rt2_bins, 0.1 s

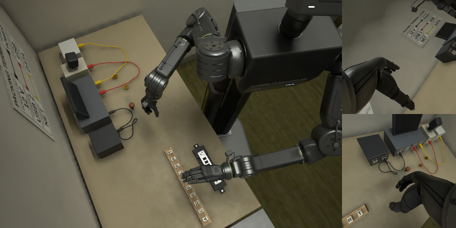R 26 -403 191, 45 23 -86, -64 -60 -49, 37, tips 13 15 104, 20 64 105, 6 64 105, -8 34 55, -18 32 50. L 320 -289 202, 11 -74 -67, 13 68 -73, 81, tips 12 10 103, 18 -86 105, 3 -90 105, -11 -90 102, -24 -88 86. Base. Camera 501 -409 1198, -41 7 -91, 16 99 1

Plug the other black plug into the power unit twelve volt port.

0 128 128 128 128 128 128 140 128 128 128 128 128 128 128 128 128 128 128 128 128 128 128 128 128 128 128 128 128 0 128 128 128 128 128 128 128 128 128 128 128 128 128 128 128 128 128 128
